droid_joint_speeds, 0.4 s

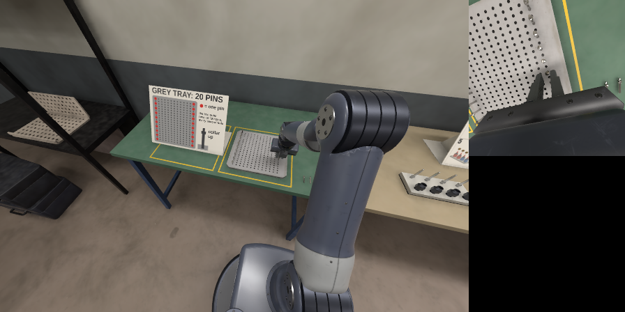R joints -10 39 89 -5 35 13, 570 82 55, 29 1 -96, 1 -100 0, 16. Torso joints 493. Base. Camera 16 173 665, 62 16 -76, 25 -97 0

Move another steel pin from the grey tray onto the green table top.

[0.00, 0.08, 0.01, -0.01, -0.09, 0.01, 0.85, 0.000, 0.000, 0.000, 0.000]
